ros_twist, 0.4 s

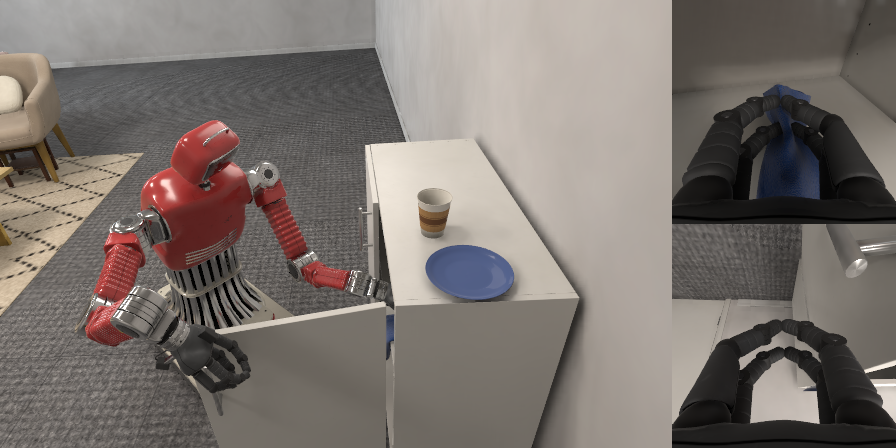R 813 -310 768, 37 44 -82, -77 64 0, 0, tips 18 -8 146, 18 5 146, -18 6 145, -18 -7 145. L 861 314 538, 80 53 -27, 55 -84 -3, 0, tips 18 3 147, 18 -12 147, -18 -6 146, -18 15 147. Camera 1391 -543 1494, -62 57 -55, 70 71 -6

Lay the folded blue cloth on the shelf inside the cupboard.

right_twist: {linear: {x: 0.000, y: 0.000, z: 0.000}, angular: {x: 0.00, y: 0.00, z: 0.00}}
right_gripper: {position: 0.000}
right_thumb: {thumb_x: 0.000, thumb_y: 0.000, thumb_z: 0.000}
right_index: {index_x: 0.000, index_y: 0.000, index_z: 0.000}
right_middle: {middle_x: 0.000, middle_y: 0.000, middle_z: 0.000}
right_ring: {ring_x: 0.000, ring_y: 0.000, ring_z: 0.000}
left_twist: {linear: {x: 0.114, y: 0.114, z: -0.061}, angular: {x: -0.06, y: 0.02, z: 0.40}}
left_gripper: {position: 0.000}
left_thumb: {thumb_x: 0.000, thumb_y: 0.000, thumb_z: 0.000}
left_index: {index_x: 0.000, index_y: 0.000, index_z: 0.000}
left_middle: {middle_x: 0.000, middle_y: 0.000, middle_z: 0.000}
left_ring: {ring_x: 0.000, ring_y: 0.000, ring_z: 0.000}
